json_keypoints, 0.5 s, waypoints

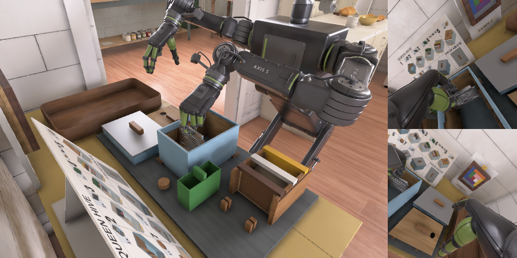R 440 -249 240, 0 0 -100, 100 0 0, 96, tips 15 -12 123, 23 106 124, 6 106 125, -10 40 66, -21 39 60. L 532 5 144, 6 -2 -100, -100 -5 -6, 3, tips 15 -36 125, 24 -54 126, 6 -55 125, -10 -42 56, -22 -42 51. Base. Camera 908 446 549, -54 -62 -57, -75 66 0
{"right": {"points": [440.4, -249.2, 359.5, 382.1, -248.8, 239.7, 498.1, -248.7, 239.4], "thumb": [15.1, -12.3, 123.0], "index": [23.3, 105.6, 124.3], "middle": [6.2, 106.1, 125.3], "ring": [-9.8, 40.0, 66.2], "little": [-21.1, 39.2, 59.7]}, "left": {"points": [524.6, 7.4, 263.6, 520.4, 4.1, 143.1, 543.8, 5.3, 144.5], "thumb": [14.7, -35.8, 124.5], "index": [23.9, -53.5, 126.3], "middle": [6.0, -54.8, 125.2], "ring": [-10.4, -42.5, 55.8], "little": [-22.1, -41.8, 50.7]}, "base": [0.0, 0.0, 0.000]}

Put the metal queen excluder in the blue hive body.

{"right": {"points": [440.4, -249.0, 359.5, 382.1, -248.7, 239.6, 498.1, -248.7, 239.3], "thumb": [14.9, -11.9, 123.1], "index": [23.1, 105.6, 124.3], "ring": [-9.8, 40.3, 66.3], "little": [-20.8, 39.2, 59.7]}, "left": {"points": [525.6, 7.7, 241.7, 523.3, 4.6, 121.4, 543.2, 5.6, 122.6], "thumb": [16.1, -48.1, 120.6], "index": [22.2, -46.5, 123.9], "middle": [6.3, -49.7, 122.9], "ring": [-10.6, -42.7, 55.6], "little": [-21.7, -41.8, 50.6]}, "base": [0.0, -0.2, 0.000]}
